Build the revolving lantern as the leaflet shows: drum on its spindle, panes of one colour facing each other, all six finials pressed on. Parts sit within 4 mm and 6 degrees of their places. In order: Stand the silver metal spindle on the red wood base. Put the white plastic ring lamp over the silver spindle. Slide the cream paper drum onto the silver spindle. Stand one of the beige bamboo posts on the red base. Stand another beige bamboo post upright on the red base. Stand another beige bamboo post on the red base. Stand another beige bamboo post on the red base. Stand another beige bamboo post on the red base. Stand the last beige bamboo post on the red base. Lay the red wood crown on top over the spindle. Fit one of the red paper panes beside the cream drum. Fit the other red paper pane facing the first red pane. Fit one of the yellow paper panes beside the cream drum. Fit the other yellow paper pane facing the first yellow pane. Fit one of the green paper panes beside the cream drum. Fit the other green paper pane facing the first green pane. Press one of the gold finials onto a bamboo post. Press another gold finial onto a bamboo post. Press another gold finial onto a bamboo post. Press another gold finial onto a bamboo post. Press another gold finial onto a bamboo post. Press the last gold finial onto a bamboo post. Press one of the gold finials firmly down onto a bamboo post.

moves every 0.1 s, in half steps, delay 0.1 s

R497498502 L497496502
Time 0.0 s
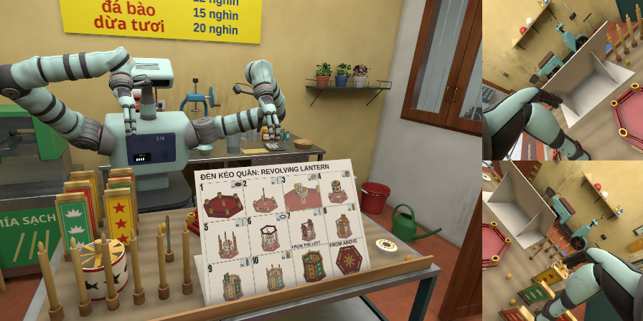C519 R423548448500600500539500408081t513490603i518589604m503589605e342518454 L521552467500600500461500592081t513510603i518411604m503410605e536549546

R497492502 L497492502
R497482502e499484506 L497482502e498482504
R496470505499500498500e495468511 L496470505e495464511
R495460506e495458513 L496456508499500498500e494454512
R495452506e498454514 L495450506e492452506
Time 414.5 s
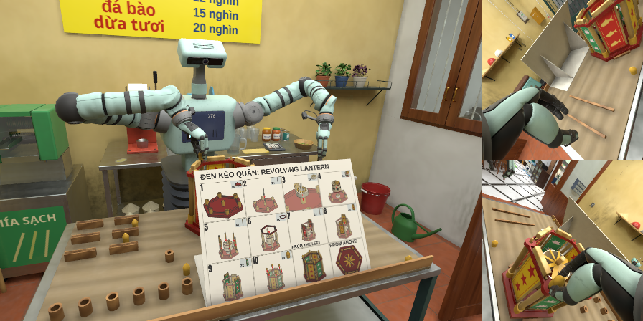C519 R470574470511599506575495434006t513526604i513550605m505538553e375538464 L578580508500600500512500599029t512481604i517440606m503440605e577526604

R498502504
R498502504
R498502501
R498502501
R498502501
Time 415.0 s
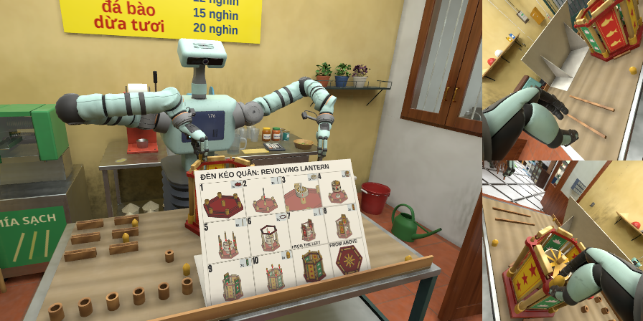C519 R470575470512599506575495434006t513526604i513550605m505538553e375538464 L578580508500600500512500599029t512481604i517440606m503440605e577526603

R498502501
hold
hold
R497500502t500510498i502490497
R497502502t501516495i503484494
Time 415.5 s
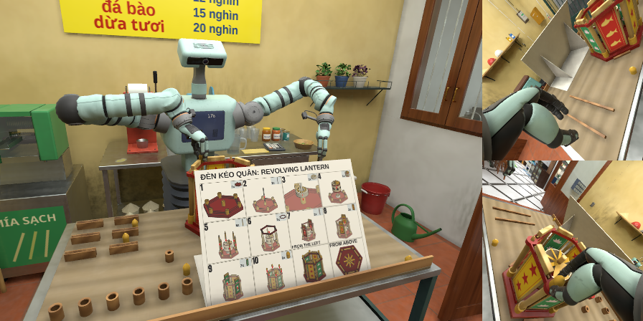C519 R470576470511599506575495434006t513526604i513550605m505538553e375539464 L578580509500600500512500599029t512481604i517440606m503440605e577526603

R498504501t501517494i503483493
R498504501t501517494i503482493
R497504502
R497506502
hold
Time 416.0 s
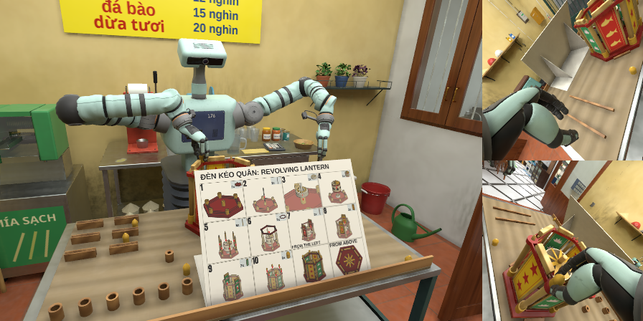C519 R470576470512599505575495434004t512527604i518550605m505538553e375539464 L578580509500600500512500599029t512481604i517440606m503440605e577526603

hold
R497506500
Rt504516494
R498506501
hold
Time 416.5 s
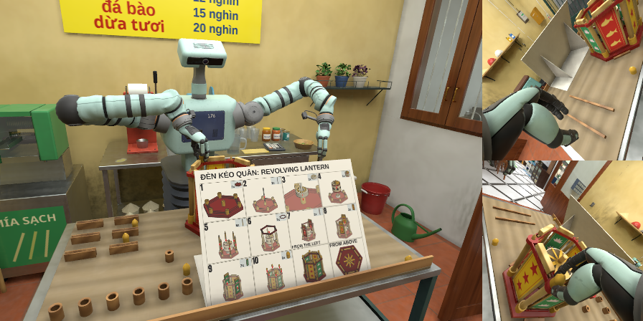C519 R470576470512599506575495434003t511528603i519549605m505538553e375539464 L578580509500600500512500599029t512481604i517440606m503440605e577526603

Rt507516495i498482492
R498506501
hold
R496506501
hold
Rt507517494i497481491
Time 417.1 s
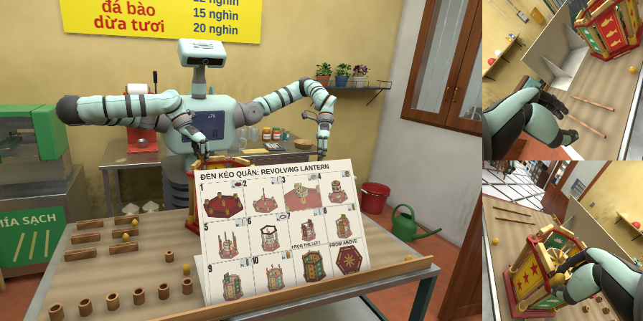C519 R470577470512599506575495434003t512528604i520549605m505538553e375539464 L578580509500600500512500599029t512481604i517440606m503440605e577526603

R498506501
Rt508516494i498482492
R498504501t508514495i500486494
R497500500t506513496i501488496
R496498501t500509497i501492497
